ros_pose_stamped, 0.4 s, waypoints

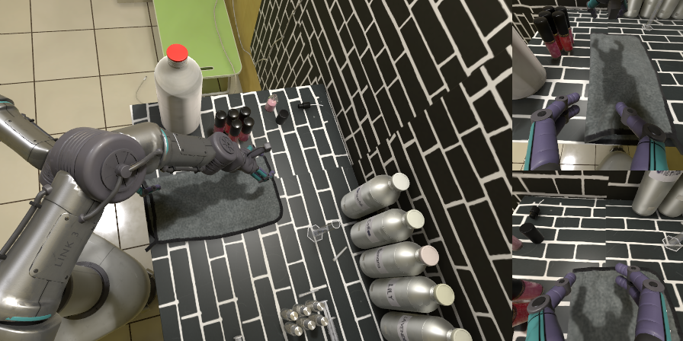R 492 -306 876, 52 -49 -70, -63 -77 8, 42, tips 0 -29 96, 8 24 97, -8 24 96. L 336 -127 878, 56 -55 -62, -73 -69 -4, 38, tips 0 25 96, 8 -24 97, -8 -24 97. Camera 192 -315 1545, 38 3 -92, 51 -84 19
right_pose: {position: {x: 0.4918, y: -0.3056, z: 0.8758}, orientation: {x: 0.873, y: -0.296, z: 0.351, w: 0.164}}
right_gripper: {position: 0.0417}
right_thumb: {thumb_x: 0.0000, thumb_y: -0.0291, thumb_z: 0.0963}
right_index: {index_x: 0.0076, index_y: 0.0239, index_z: 0.0967}
right_middle: {middle_x: -0.0076, middle_y: 0.0239, middle_z: 0.0965}
left_pose: {position: {x: 0.3362, y: -0.1272, z: 0.8776}, orientation: {x: 0.823, y: -0.365, z: 0.408, w: 0.154}}
left_gripper: {position: 0.0376}
left_thumb: {thumb_x: 0.0000, thumb_y: 0.0250, thumb_z: 0.0959}
left_index: {index_x: 0.0076, index_y: -0.0241, index_z: 0.0967}
left_middle: {middle_x: -0.0076, middle_y: -0.0239, middle_z: 0.0966}

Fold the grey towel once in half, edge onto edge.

right_pose: {position: {x: 0.5095, y: -0.2897, z: 0.8735}, orientation: {x: 0.870, y: -0.299, z: 0.356, w: 0.165}}
right_gripper: {position: 0.0387}
right_thumb: {thumb_x: 0.0000, thumb_y: -0.0261, thumb_z: 0.0963}
right_index: {index_x: 0.0076, index_y: 0.0242, index_z: 0.0969}
right_middle: {middle_x: -0.0076, middle_y: 0.0244, middle_z: 0.0967}
left_pose: {position: {x: 0.3450, y: -0.1276, z: 0.8733}, orientation: {x: 0.821, y: -0.366, z: 0.412, w: 0.152}}
left_gripper: {position: 0.0380}
left_thumb: {thumb_x: 0.0000, thumb_y: 0.0255, thumb_z: 0.0964}
left_index: {index_x: 0.0076, index_y: -0.0237, index_z: 0.0965}
left_middle: {middle_x: -0.0076, middle_y: -0.0238, middle_z: 0.0968}
